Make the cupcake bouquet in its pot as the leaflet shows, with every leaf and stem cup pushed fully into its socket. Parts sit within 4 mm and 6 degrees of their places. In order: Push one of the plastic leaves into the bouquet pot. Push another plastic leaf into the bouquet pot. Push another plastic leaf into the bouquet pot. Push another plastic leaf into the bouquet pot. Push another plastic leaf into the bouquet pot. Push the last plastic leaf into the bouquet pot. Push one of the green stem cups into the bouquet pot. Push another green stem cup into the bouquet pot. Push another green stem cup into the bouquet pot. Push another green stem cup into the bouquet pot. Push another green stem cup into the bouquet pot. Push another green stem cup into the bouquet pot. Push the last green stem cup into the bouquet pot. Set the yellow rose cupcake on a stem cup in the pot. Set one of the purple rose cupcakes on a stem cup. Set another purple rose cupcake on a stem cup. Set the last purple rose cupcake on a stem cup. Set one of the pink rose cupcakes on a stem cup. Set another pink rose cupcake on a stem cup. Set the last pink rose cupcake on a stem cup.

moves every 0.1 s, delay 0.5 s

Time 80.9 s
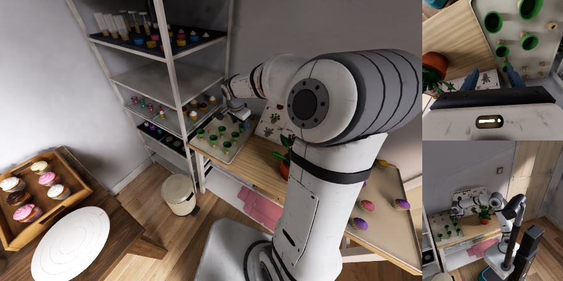C547 R529619386530594518434507575064e535528295

R501519507
R503511503
hold
hold
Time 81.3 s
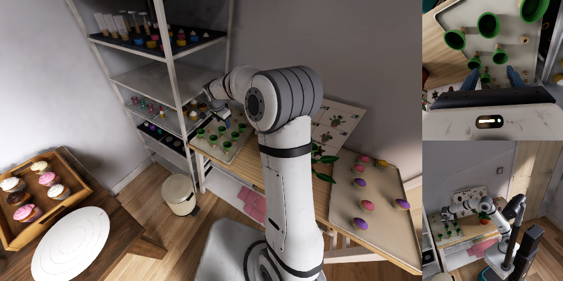C547 R513630399529594520433505574064e528538308

hold
R502507501
R504515502
R505518503
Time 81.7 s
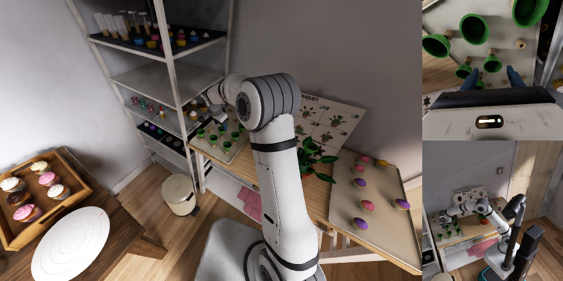C547 R512637402528594521433504574064e527540311

R505514503500500500460
R503508502500500500460
R501504502500500500460
R500502501500500500460
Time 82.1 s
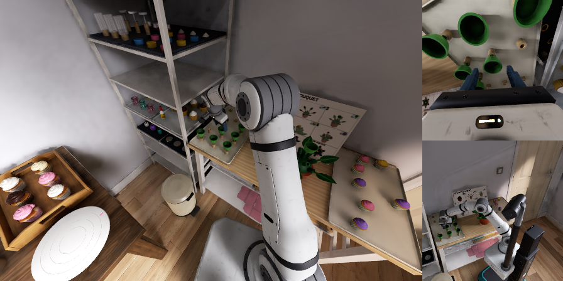C547 R513640403528594521433504574064e527541312

R500500500500500500460
R500500499500500500490
R500500499500500499490
R500500500500500499490
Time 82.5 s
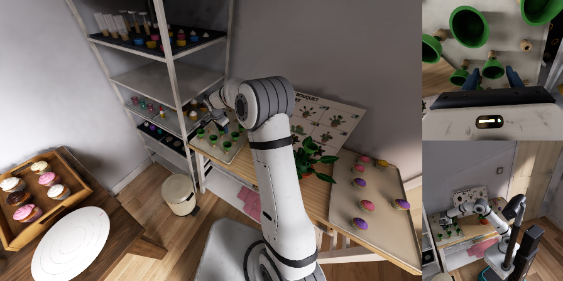C547 R515644404528594520433504574052e527543314

R500500500500500500500
hold
hold
hold
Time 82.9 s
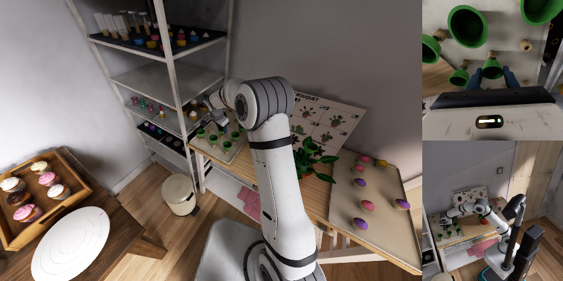C547 R515644404528594521433504574048e527543314

R500490500
R501478500
R503467499
R507461497498501500500
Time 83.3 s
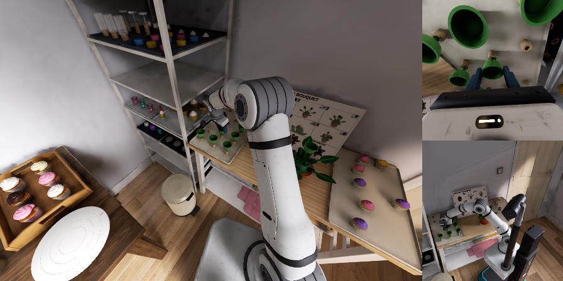C547 R515644404528594521433504574048e527543314

R520457492495503500500
R534457486492504499500
R544461481490505499500
R548466479489505500500
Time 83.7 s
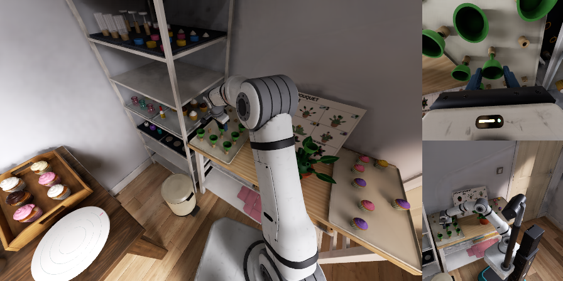C547 R515636404528594521433504574048e528540311

R551470479489505500500
R553474479489505499500
R555478478489505499500
R556480478489504499500
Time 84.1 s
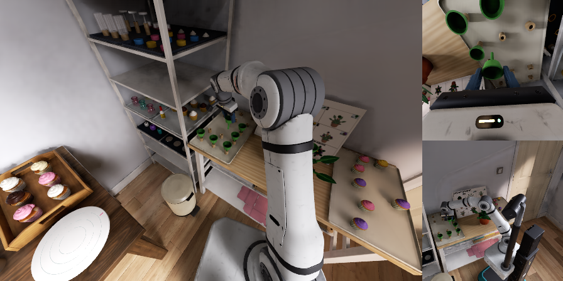C547 R528618399530595510437512577048e535535306

R558483477490504499500
R558487476490505499500
R558490475489505499500
R558493475489505499500
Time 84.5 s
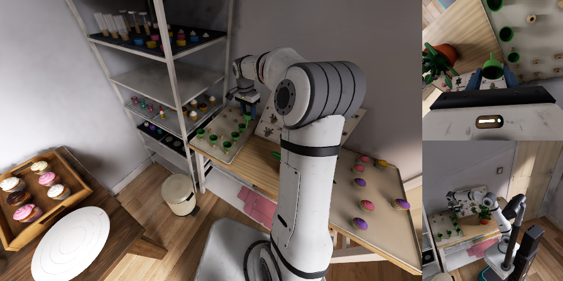C547 R551607390530595492443524578048e544531302

R557499473489505498500
R553505471489505498500
R541512473491504499500
R527517478493502499500
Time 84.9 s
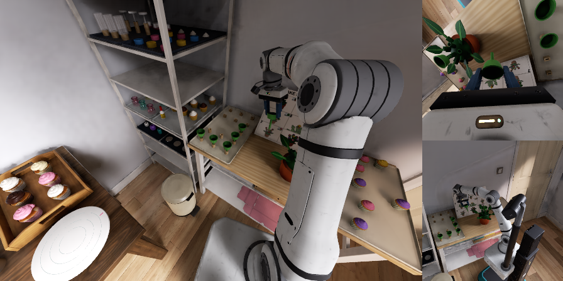C547 R576600381529593476448537577048e553531301

R513517484
R504514490
R499508494500501500500
R499504497
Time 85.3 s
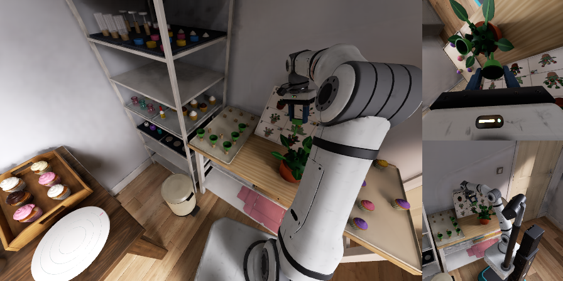C547 R598602370528587461454548574048e561532302

hold
hold
hold
R499502499500499500500
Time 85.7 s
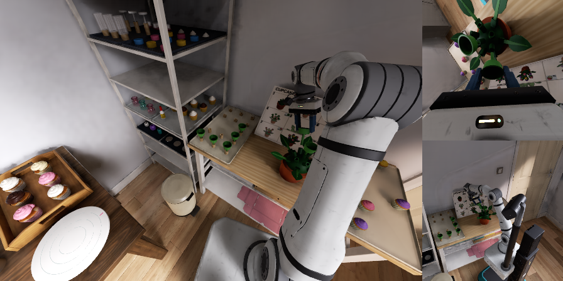C547 R601608365529586458455551573048e563532301

R499503497499499499500
R500504497
R500504497500500500500
R500505496
R500506496
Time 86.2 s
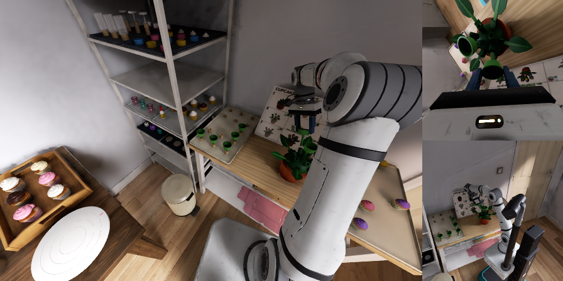C547 R601609364529586458455551573048e563532301

R500504497
hold
hold
hold
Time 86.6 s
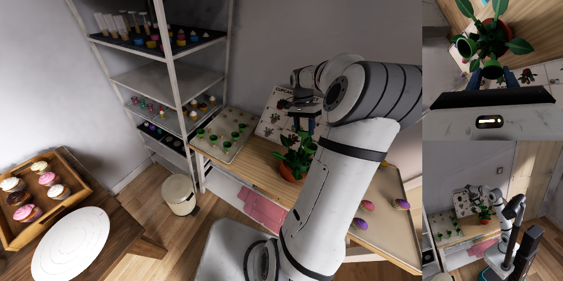C547 R601611363530585457455552573048e562531300

R499504497
R499509494
R500509494
R500506496
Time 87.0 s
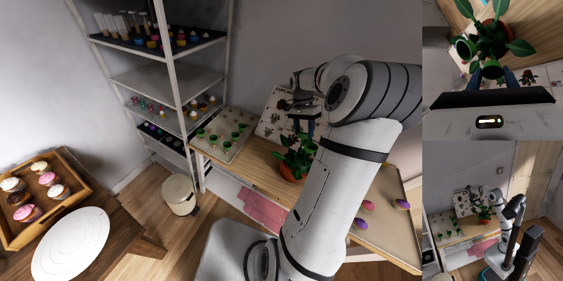C547 R601612362530585457455552573048e563531300

R500504497
R499503498500500500514
R500502498500500500510
hold
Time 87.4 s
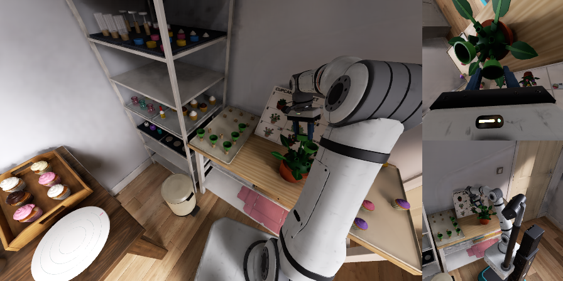C547 R601615360530585457455552573048e563531299

hold
hold
hold
R496489505
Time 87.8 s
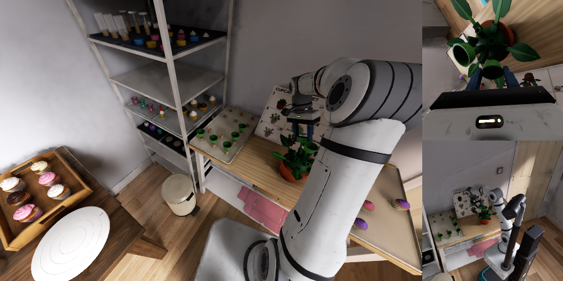C547 R601616359530585457455552573053e562531299

R491479512501499500500
R480478522504494501500
R468484531508488503506
R457496537512484505500
R451508539514481505500
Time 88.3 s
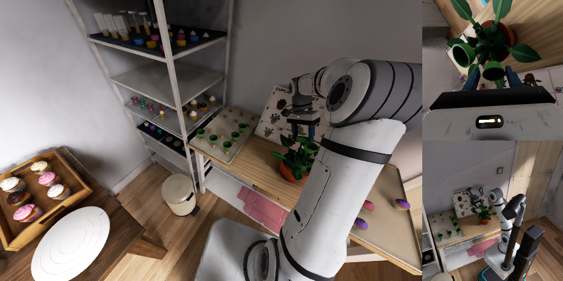C547 R600615360530585457455552573058e562531299

R449516540515480505500
R449520541515481505500
R450523541515481505500
R451525540515481505500
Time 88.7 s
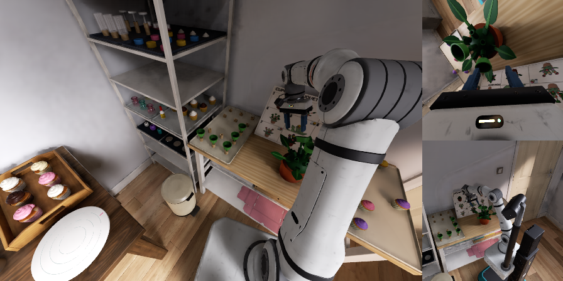C547 R587608372531591472442542570061e557529298

R453527539515480506500
R457530537515480506500
R467531531513484505500
R478529524510489504500
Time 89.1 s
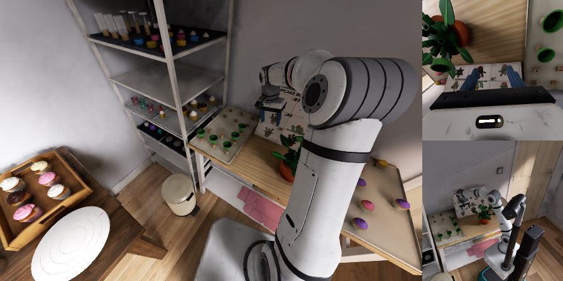C547 R565616389529596501421523557064e549530299

R490525516506494502500
R498521509502497501500
R501512504
hold
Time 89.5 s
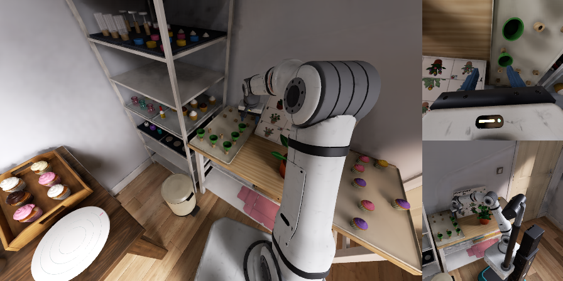C547 R548626402519595524408509538064e546532303

hold
hold
R501508503
R502515505
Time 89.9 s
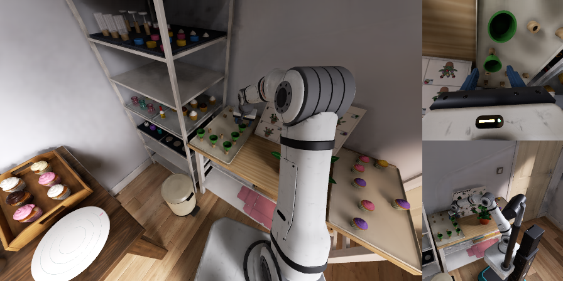C547 R544637408514594532405504531064e545536309

R502517506
R502513505500500500460
R501508503500500500460
R500505501500500500460
